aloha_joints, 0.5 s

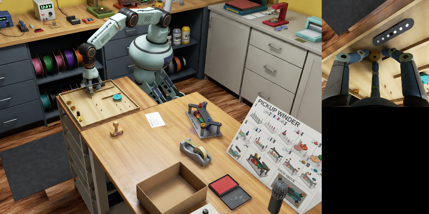R joints 97 70 46 11 67 -103, -121 -687 823, 0 0 -100, 100 2 0, 36, tips 0 -26 146, 23 13 147, -23 13 146. Torso joints 233. Base. Camera 1032 -1952 1824, -39 73 -56, 88 48 1
[1.694, 1.214, 0.794, 0.183, 1.165, -1.795, 0.26, 0.000, -0.026, 0.146, 0.023, 0.013, 0.147, -0.023, 0.013, 0.146, 0.233, 0.000, 0.000, 0.000]

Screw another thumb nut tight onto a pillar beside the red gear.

[1.695, 1.214, 0.795, 0.183, 1.165, -1.795, 0.15, 0.000, -0.022, 0.146, 0.014, 0.008, 0.147, -0.015, 0.009, 0.147, 0.233, 0.000, 0.000, 0.000]
